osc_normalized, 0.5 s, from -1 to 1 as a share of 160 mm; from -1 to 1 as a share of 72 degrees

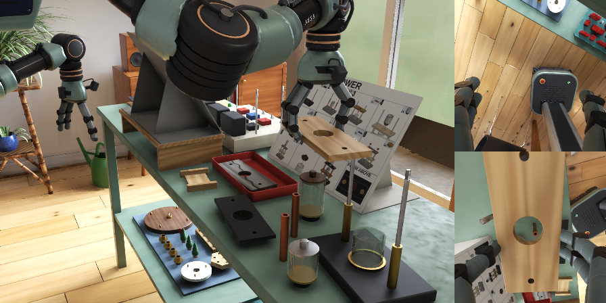R 438 -492 257, 0 0 -100, -83 56 0, 73, tips 0 -46 145, 12 44 147, -12 44 146. L 389 238 115, 0 0 -100, 0 -100 0, 126, tips 0 75 145, 12 -74 147, -12 -74 147. Base. Camera -304 -889 525, 72 60 -36, 64 -77 0

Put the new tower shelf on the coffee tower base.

[-0.027, -0.418, 0.110, 0.000, 0.000, 0.000, 0.08, 0.000, 0.000, 0.000, 0.000, 0.000, 0.000, 0.000, 0.000, 0.000, 0.000, 0.000, 0.000, 0.000, 0.000, 0.000, -1.00, 0.000, 0.000, 0.000, 0.000, 0.000, 0.000, 0.000, 0.000, 0.000, 0.000, 0.000, 0.000]
